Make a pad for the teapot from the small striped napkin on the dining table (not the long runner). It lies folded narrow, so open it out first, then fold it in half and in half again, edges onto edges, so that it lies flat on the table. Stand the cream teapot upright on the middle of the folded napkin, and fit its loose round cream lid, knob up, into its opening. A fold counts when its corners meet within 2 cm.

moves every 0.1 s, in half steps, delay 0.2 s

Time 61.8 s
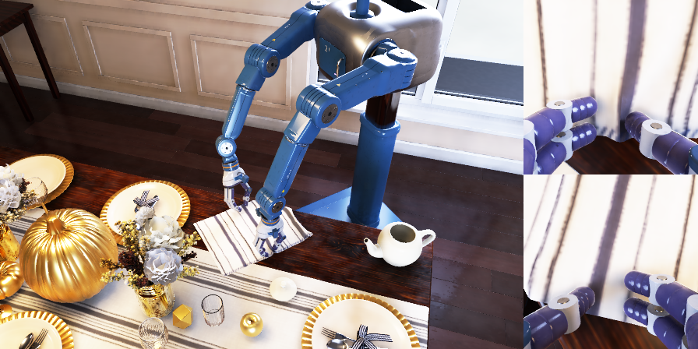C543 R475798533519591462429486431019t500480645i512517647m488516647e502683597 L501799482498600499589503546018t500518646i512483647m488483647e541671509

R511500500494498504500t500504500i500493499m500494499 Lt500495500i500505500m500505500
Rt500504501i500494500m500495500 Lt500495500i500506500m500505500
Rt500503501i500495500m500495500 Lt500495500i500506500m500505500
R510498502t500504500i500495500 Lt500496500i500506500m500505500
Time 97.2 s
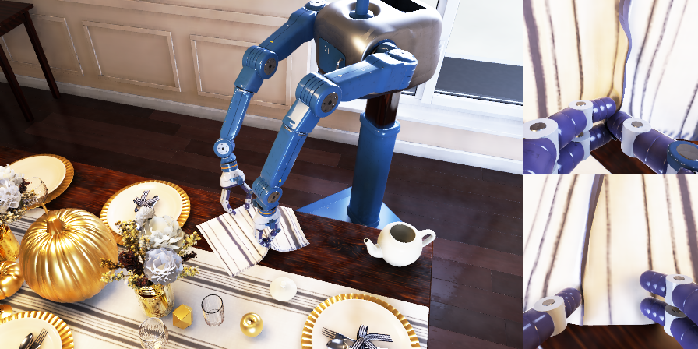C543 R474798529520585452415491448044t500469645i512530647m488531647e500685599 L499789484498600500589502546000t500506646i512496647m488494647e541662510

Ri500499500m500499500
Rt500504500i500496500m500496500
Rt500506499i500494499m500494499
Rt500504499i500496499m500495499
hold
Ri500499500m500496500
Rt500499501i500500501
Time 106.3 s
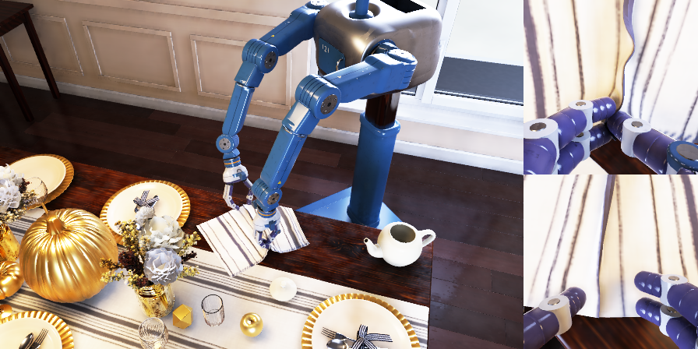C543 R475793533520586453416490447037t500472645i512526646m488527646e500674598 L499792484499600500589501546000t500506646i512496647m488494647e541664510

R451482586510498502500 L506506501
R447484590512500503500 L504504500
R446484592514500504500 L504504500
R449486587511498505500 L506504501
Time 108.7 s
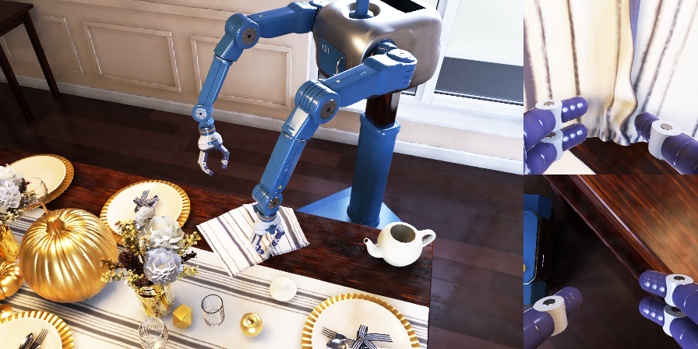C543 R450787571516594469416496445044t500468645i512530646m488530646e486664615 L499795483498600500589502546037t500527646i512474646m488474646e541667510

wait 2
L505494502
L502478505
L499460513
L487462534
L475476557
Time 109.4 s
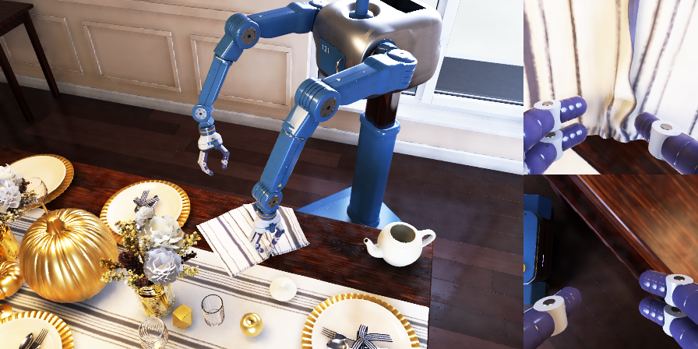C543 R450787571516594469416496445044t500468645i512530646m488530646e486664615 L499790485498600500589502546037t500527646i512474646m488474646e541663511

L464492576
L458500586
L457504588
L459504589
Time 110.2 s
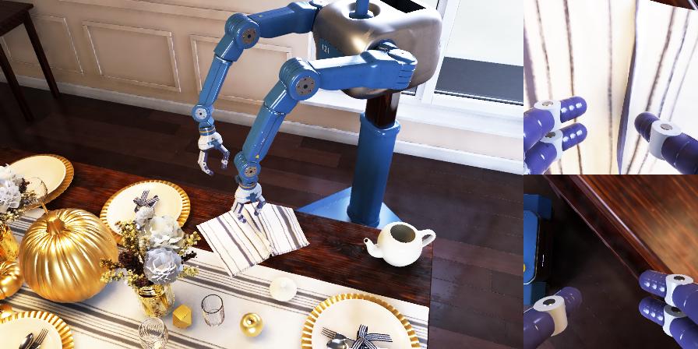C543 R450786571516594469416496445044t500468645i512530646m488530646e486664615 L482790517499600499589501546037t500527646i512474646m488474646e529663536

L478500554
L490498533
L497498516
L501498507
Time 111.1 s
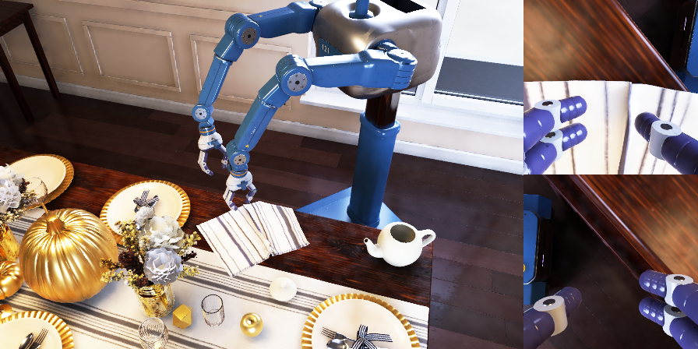C543 R450787571516594469416496445044t500468645i512530646m488530646e486664615 L475791529499600499589502546037t500527646i512474646m488474646e527666544

L508530501
L505520502
L505516504
L507512505
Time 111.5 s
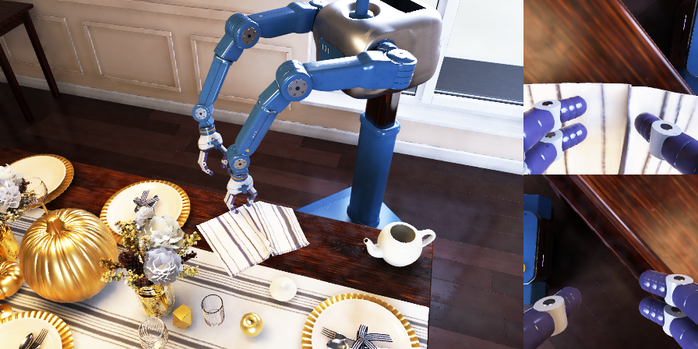C543 R450787571516594469416496445044t500468645i512530646m488530646e486664615 L476797528500600499589500546037t500527646i512474646m488474646e527672542

L507504505
L505500504
L505500504
hold
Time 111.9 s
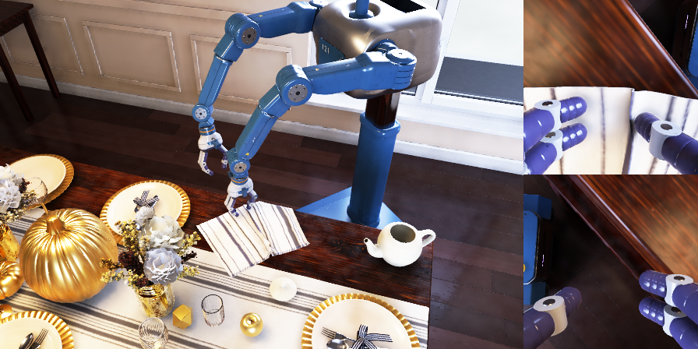C543 R451786571516594469416496445044t500468645i512530646m488530646e486664615 L476799528500600499589501547036t500527645i512474646m488474646e527674542

hold
Lt500507500i500494501m500493500
Lt500509500i500492501m500491500
Lt500509500i500491501m500490500
Lt500507500i500491500m500493500
Lm500497500
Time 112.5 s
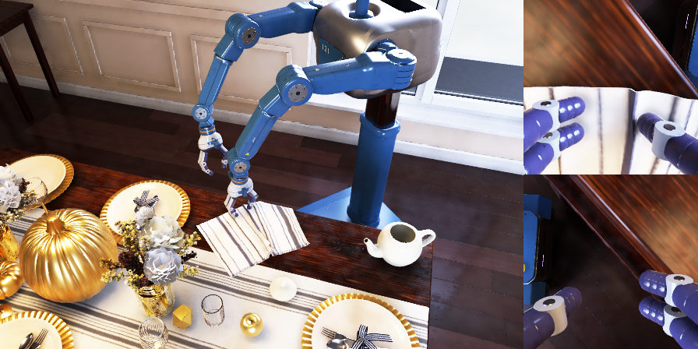C543 R451786571516594469416496445044t500468645i512530646m488530646e486664615 L476799528500600499589501546049t500534645i512470646m488467646e527674542

Lm500501500
Lt500497500i500502500m500503500
Lt500491499i500508500m500506500
Lt500486498i500512499m500510499
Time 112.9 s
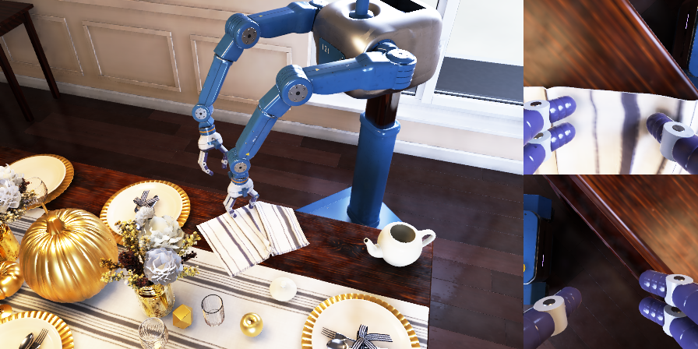C543 R450786571516594469416496445044t500468645i512530646m488530646e486664615 L476799528499600499589501546053t500536645i512466646m488466646e527674542

Lt500487497i500511498m500509498
Lt500492499i500508499m500507499
Lt500497500
Lt500501501i500502501m500502501
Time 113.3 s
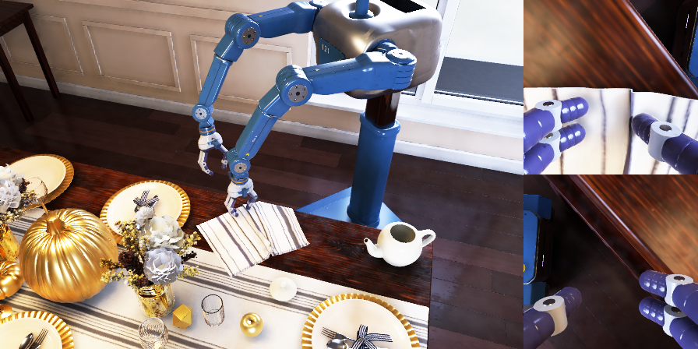C543 R450787571516594469416496445044t500468645i512530646m488530646e486664615 L476799528500600499589501546030t500523643i512477645m488475645e527674542

Lt500502501
Lt500502501i500500501m500500501
Lt500502501
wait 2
Lt500499500i500501500
Lt500495499i500504499m500504499
Lt500491498i500507499m500507499
Lt500489497i500508498m500509498
Lt500491497i500508498m500508498
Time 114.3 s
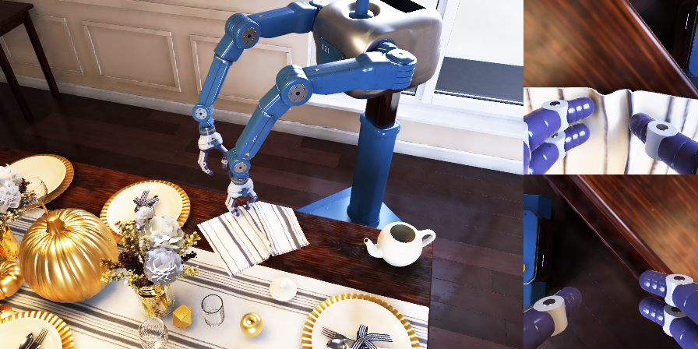C543 R450787571516594469416496445044t500468645i512530646m488530646e486664615 L476799528500600499589501546023t500520644i512481645m488479645e527674542

Lt500493499i500507499m500507499
R506496501 Lt500495499i500505499m500505499
Lt500496500i500504500m500504500
Lt500496500i500504500m500504500
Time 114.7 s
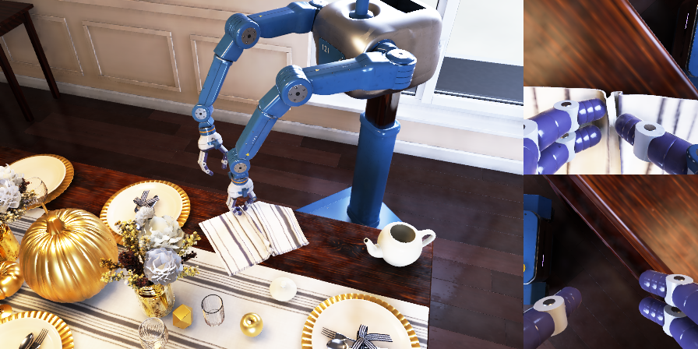C543 R450787571516594469416496445044t500468645i512530646m488530646e486664615 L476800528500600499589501546005t500510641i512490644m488487644e527674542

Lt500497500i500504500m500504500
Lt500496499i500504499m500504499
Lt500496499i500505499m500504499
Lm500504499
Lt500497499m500503500
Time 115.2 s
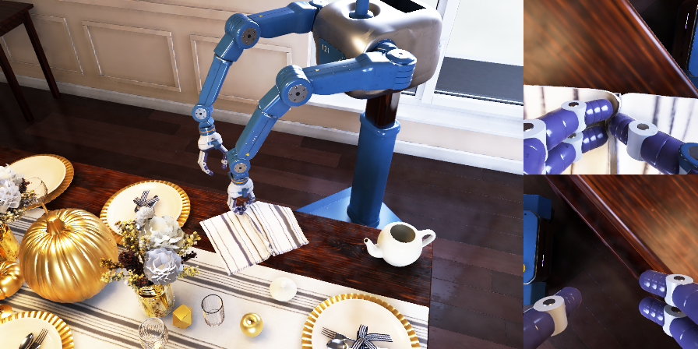C543 R450786571516594469416496445044t500468645i512530646m488530646e486664615 L476800528500600499589501546000t500506641i512494644m488493643e527674542

Lt500496499i500505499m500503500
hold
Lm500503499
Lt500494498i500506498m500504499
hold
hold
Li500507498
Lm500505498
Lt500494497
Lt500493497i500507497
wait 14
Lt500501499i500500499m500498500
Lt500514502i500486501m500486502
Lt500523503i500478501m500478502
Lt500522503i500476502m500479502
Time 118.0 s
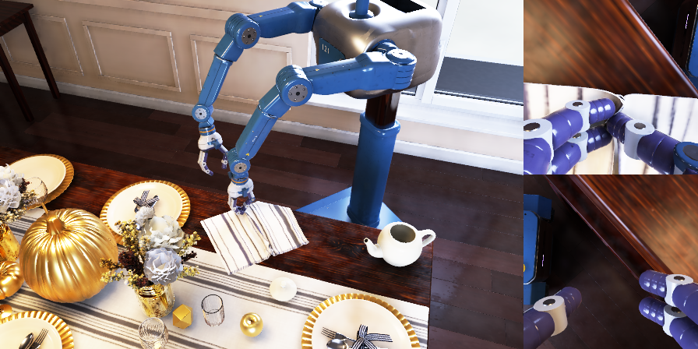C543 R450786571516594469416496445044t500468645i512530646m488530646e486664615 L476799528500600499589501546000t500506642i512494645m488493644e527674542

Lt500517502i500479501m500483501
Lt500513501i500485500m500489500
Lt500509500i500489500m500492500
Lt500507500
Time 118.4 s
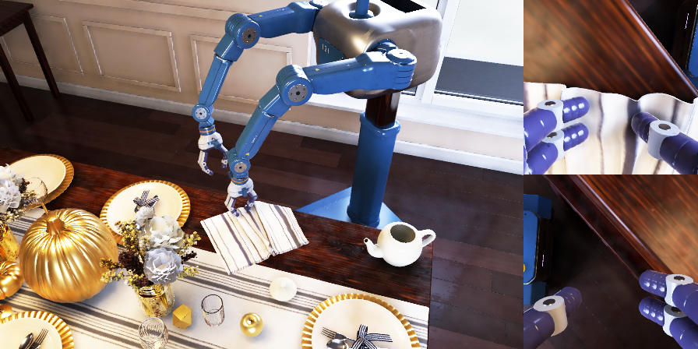C543 R450786571516594469416496445044t500468645i512530646m488530646e486664615 L476799528500600499589501546040t500528645i512471646m488472646e527674542

Lt500498500i500501500m500502500
Lt500490499i500507500m500507500
Lt500484497i500512499m500512498
Lt500486497i500511499
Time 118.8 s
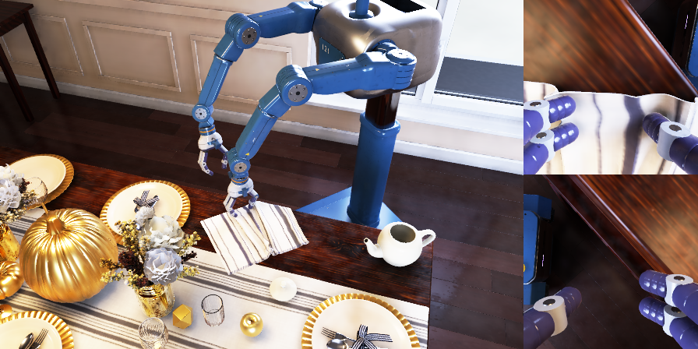C543 R450786571516594469416496445044t500468645i512530646m488530646e486664615 L476799528500600499589501546048t500532645i512466646m488468646e527674542

Lt500491498i500509499m500508499
Lt500497500
Lt500500502i500502501m500501501
Lt500502502
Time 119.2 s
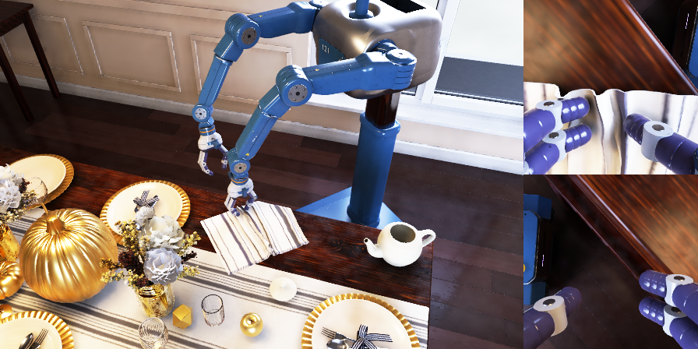C543 R450787571516594469416496445044t500468645i512530646m488530646e486664615 L476799528500600499589501546022t500517642i512477645m488479645e527674542

Li500499501
Lm500500501
hold
Lt500502501
Li500499501
hold
Lt500500501i500500501
L505500504501500503500t500496499i500503499m500503499
L505500504500500504500t500491497i500507498m500507498
Lt500489496i500509498m500509498
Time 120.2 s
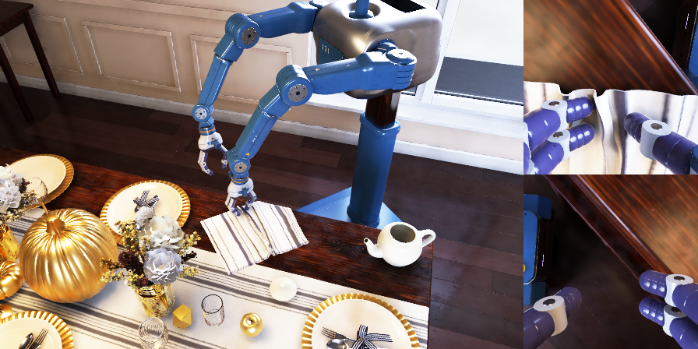C543 R450786571516594469416496445044t500468645i512530646m488530646e486664615 L476799528499600499589501546022t500518645i512479646m488480646e527673542

Lt500491497m500508498
Lt500494498i500506499m500506499
Lt500496499i500505499m500505499
L504496506t500496499m500504499
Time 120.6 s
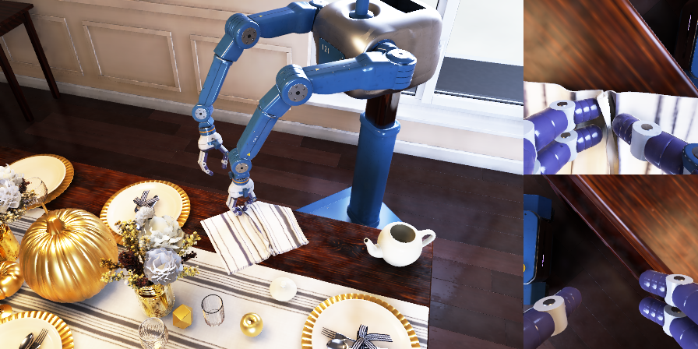C543 R450787571516594469416496445044t500468645i512530646m488530646e486664615 L476800528498600499588502547004t500508641i512487644m488488644e527673542

Lt500497500i500503500m500503500
Lt500497500i500503500m500503500
Lt500497500m500503500
Lt500496499i500504499m500504499
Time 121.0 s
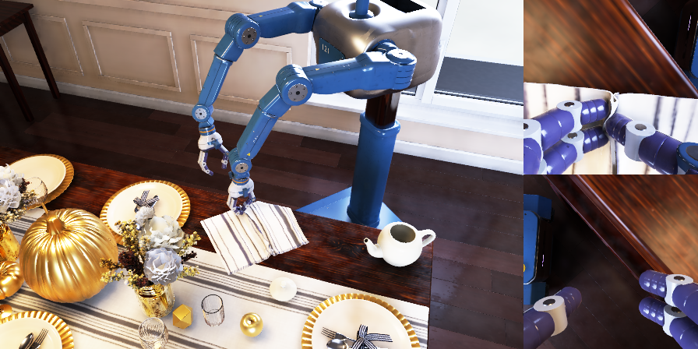C543 R450786571516594469416496445044t500468645i512530646m488530646e486664615 L476800529498600499588502547000t500504641i512491644m488492644e527673542

Lm500505499
Lt500495499i500504499
hold
Lt500495498i500505499m500505498
Lt500494498m500506498
Li500506498
hold
Lt500493497i500506498m500507498
L505492504i500507498
L507488505
L507490505m500508497
Lt500492496i500507497
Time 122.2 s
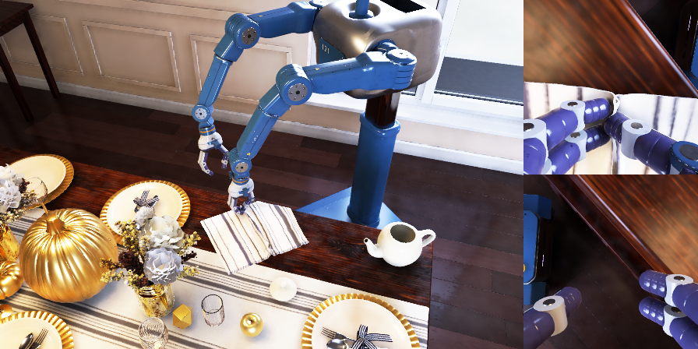C543 R450787571516594469416496445044t500468645i512530646m488530646e486664615 L477799528498600499589502546000t500504643i512492645m488493646e527672542

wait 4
Rt500504500i500496500m500496500 Lt500494497i500505497m500506497
Lt500504500i500498499m500497499
Rt500504500m500496500 Lt500515502i500489501m500488501
Rt500504500i500496500m500496500 Lt500519502i500486501m500485501
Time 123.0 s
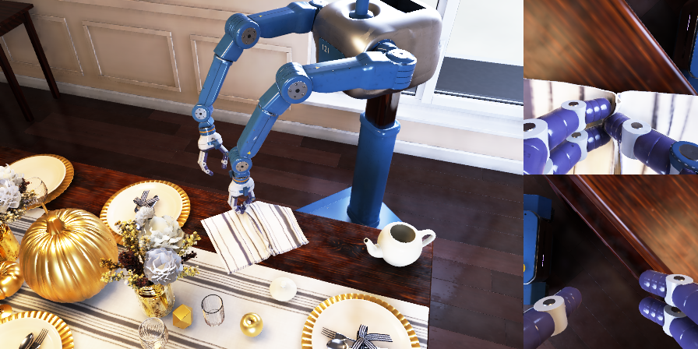C543 R450786571516594469416496445040t500471645i512528646m488528646e486664615 L477798529498600499588502547000t500504643i512492645m488493645e527672542

Rt500504500m500496500 Lt500516502
Rt500504500i500496500m500496500 Lt500508501
Rt500502500i500499500m500499500
Rt500506498i500496499m500496499
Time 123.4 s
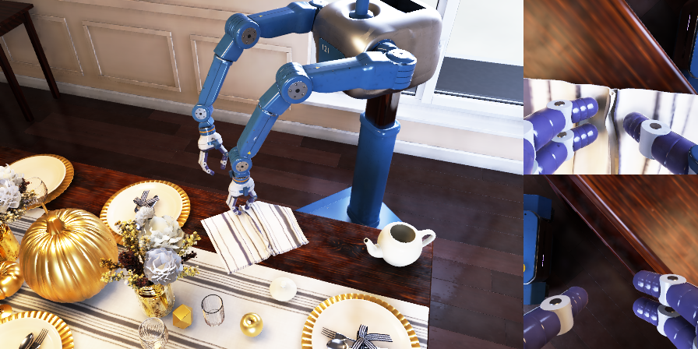C543 R450786571516594469416496445032t500475645i512524646m488524646e486664615 L477798529498600499588502547025t500522645i512479646m488480646e527672542

Rt500501500i500499500m500499500
Rt500506498i500496499m500495499
Rt500500501i500500501m500499500
Rt500505499i500497499m500496499
Rt500496502i500501501m500502501
Ri500501501
Rm500503501 L505484502
R507496499 L506462501
R514498489498498499500 L511450490501502498500
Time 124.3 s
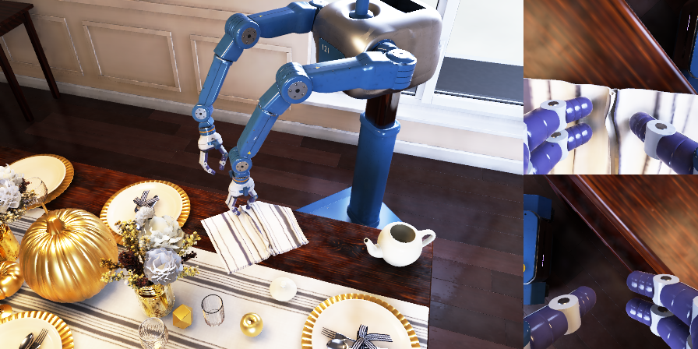C543 R450787571516594469416496445026t500478645i512522646m488521646e486664615 L477798529498600499588502547028t500523646i512478646m488478646e527671542

R527498473496496498500 L522454470
R541500451494496499500 L534468447
R552502431491494500500 L546484426
R559504421489492500500 L551492413
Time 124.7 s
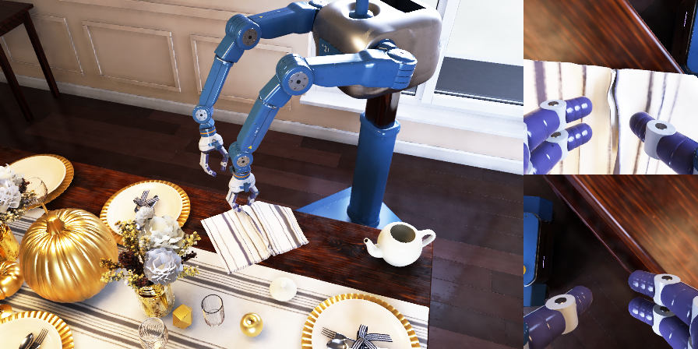C543 R454787565517593468417496444028t500477646i512522647m488522646e488665611 L480789522498600499589502546028t500523646i512478646m488478646e528662539

R560502419487492499500 L552494412
R563502421486492496500 L554494412
R562500424486492496500 L553496414
R558500427486494496500 L552496418
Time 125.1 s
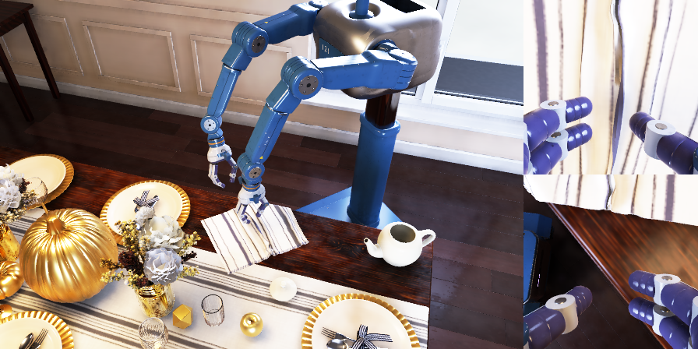C543 R464788549519591463420492440028t500477646i512522647m488522646e495669603 L489788505498600500589501546028t500523646i512478646m488478646e534659524

R557500431486494496500 L548496421
R546498446489494495500 L539496436
R533496469491496496500 L526496461
R520496489 L516496483
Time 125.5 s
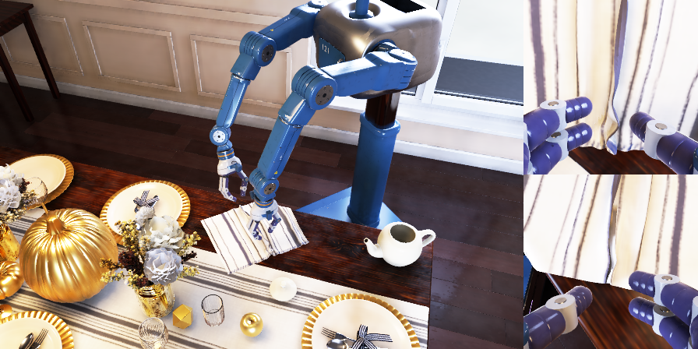C543 R474790534523588458423490437028t500477646i512522647m488522646e501675597 L499787487498600500589501546028t500523646i512478646m488478646e541659511

R513494499 L508496497498498499500
hold
L504498500
hold
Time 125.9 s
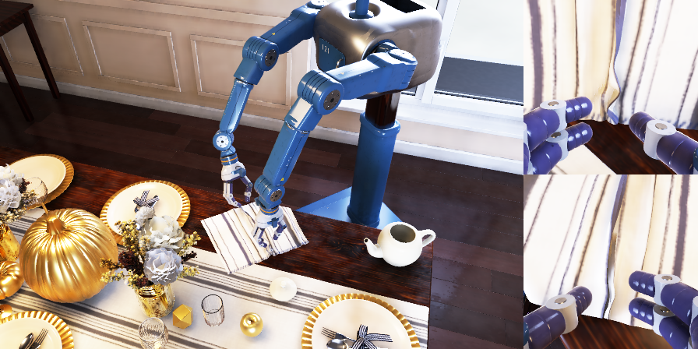C543 R476790530524586456423489437028t500477646i512522647m488522646e501676597 L501787484499600500589501546028t500523646i512478646m488478646e543659509

hold
hold
hold
hold
R509494504
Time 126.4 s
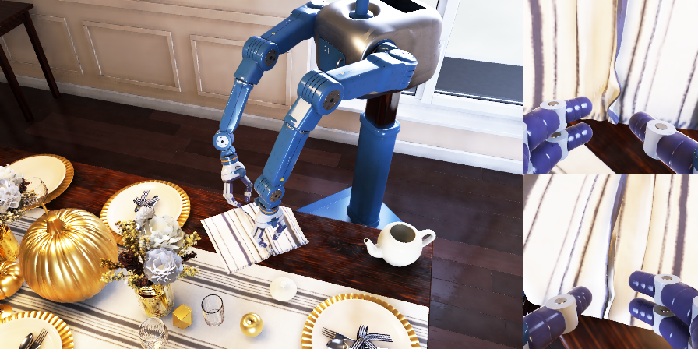C543 R476790530524586456423489437028t500477646i512522647m488522646e501676597 L501787483499600500589501546028t500523646i512478646m488478646e543659509

hold
hold
hold
R499490522500500500500 L502520501
R487488540503502499500 L499542497
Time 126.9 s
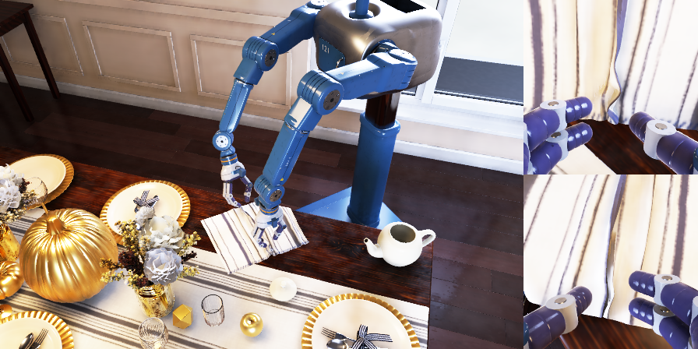C543 R476790531524586456423489437028t500477646i512522647m488522646e501676597 L501788483499600500589501546028t500523646i512478646m488478646e543659509

R471488561506504501500 L499546497
R460490576508506501500 L500536500
R454488585510508502500 L504528502
R456488585510508502500 L505518502498500499500
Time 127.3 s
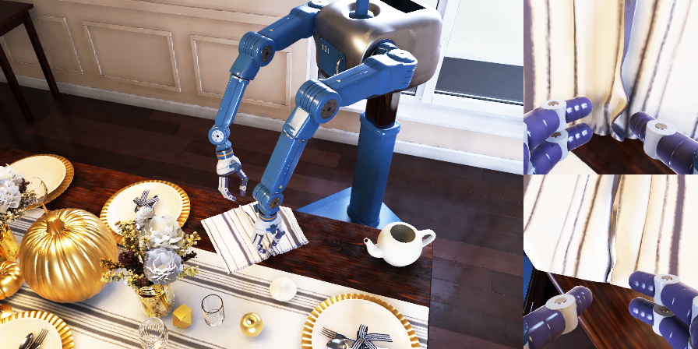C543 R467789544522589460421492439028t500477646i512522647m488522646e496671601 L500797483499600500589501546028t500523646i512478646m488478646e541669510

R453486586510506502500 L505508502
R454488585512506503500 L504500502500500500500
R458490575510506502500
R465492563507506503500
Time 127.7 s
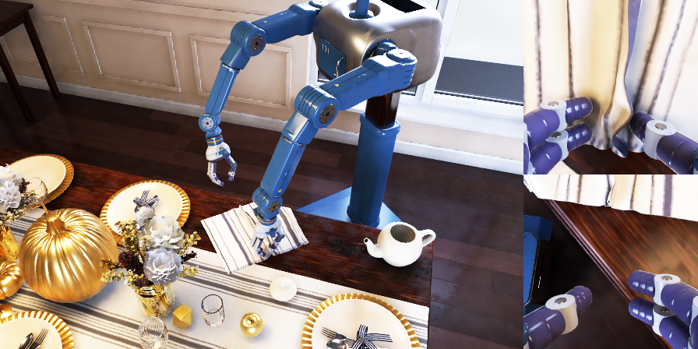C543 R457787560518592465418495443028t500477646i512522647m488522646e489666610 L500799483500600500589500546028t500523645i512478646m488478646e541672510

R478492545505504502500
R491494526504502502500
R500496511
hold
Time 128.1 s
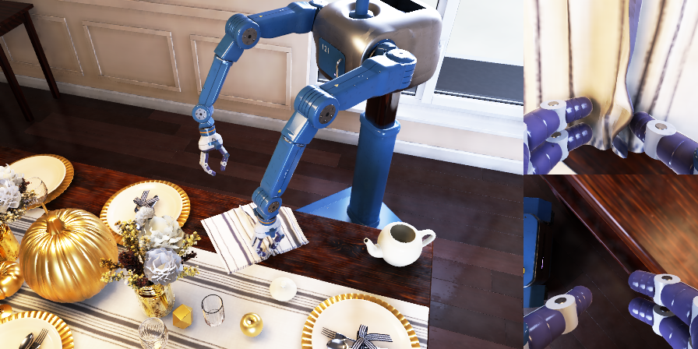C543 R451786570516594468416496445028t500477646i512522647m488522646e486664615 L500799483500600500589500546028t500523645i512478646m488478646e541672510

R506498501500500500500
Lm500499501
hold
hold
